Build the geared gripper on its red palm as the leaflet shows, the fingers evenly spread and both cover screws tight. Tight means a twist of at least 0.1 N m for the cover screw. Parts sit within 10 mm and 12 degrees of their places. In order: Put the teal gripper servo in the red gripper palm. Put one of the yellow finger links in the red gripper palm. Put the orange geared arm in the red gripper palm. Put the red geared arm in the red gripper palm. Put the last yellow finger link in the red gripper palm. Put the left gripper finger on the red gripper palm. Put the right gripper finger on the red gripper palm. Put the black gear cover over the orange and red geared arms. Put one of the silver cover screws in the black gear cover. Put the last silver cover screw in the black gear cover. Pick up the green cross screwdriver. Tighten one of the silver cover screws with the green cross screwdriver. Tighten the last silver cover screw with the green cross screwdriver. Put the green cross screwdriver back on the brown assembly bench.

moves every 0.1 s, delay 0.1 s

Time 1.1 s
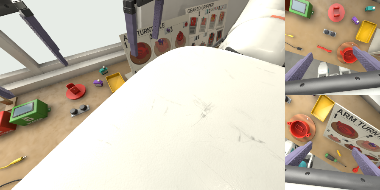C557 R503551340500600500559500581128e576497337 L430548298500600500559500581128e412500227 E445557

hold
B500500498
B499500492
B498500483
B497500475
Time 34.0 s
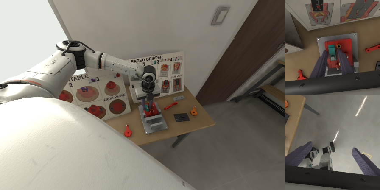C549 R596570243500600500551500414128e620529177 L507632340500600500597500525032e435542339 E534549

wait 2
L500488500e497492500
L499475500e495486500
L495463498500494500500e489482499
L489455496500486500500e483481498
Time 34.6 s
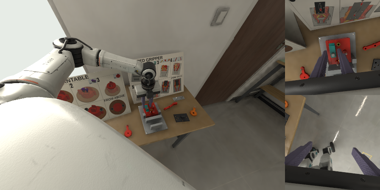C549 R596571243500600500551500414128e620530176 L506626340500600500597500526032e434540339 E534549

L479456493501472500500e475481494
L469463490502459500500
L465468489502453500500
L464471488502451500500
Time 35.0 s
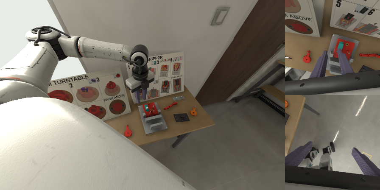C549 R596571243500600500551500414128e620530176 L495607336500600503573498568032e423532336 E534549

L463473488502451500500
L463474488502451499500
L463474488502451498500
L463473488502451498500e467496477
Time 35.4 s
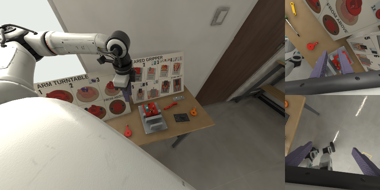C549 R596571243500600500551500414128e620530176 L479595331500600506506494600032e407530329 E534549

L463473488502451498500
L463474489502451498500
L462474491503452497500
L461475494504452497500
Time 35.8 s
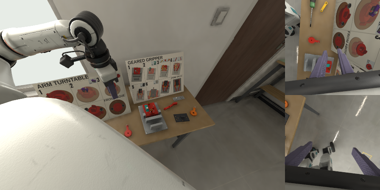C549 R596571243500600500551500414128e620530176 L463583327499600510437492577032e392530318 E534549

L459476499504451496500
L459478504505452496500
L462482508505460496500
L467486510504467497500
